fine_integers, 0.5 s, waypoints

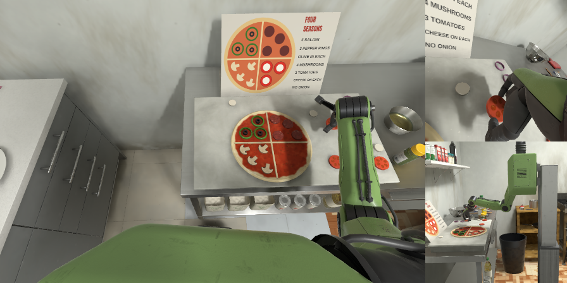R 548 -397 990, 0 0 -100, 71 -70 0, 29, tips 15 17 109, 16 77 110, 6 45 64, -10 42 57. Camera 114 4 1623, 47 3 -88, 7 -100 0
54823,-39675,98984,28979,12087,70,2880,1489,1699,10852,1567,7687,10993,631,4471,6440,-983,4228,5692

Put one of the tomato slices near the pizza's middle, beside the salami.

51614,-34329,99447,28114,14011,-2,2719,1587,1891,10861,1567,7487,10893,633,4473,6431,-979,4155,5761
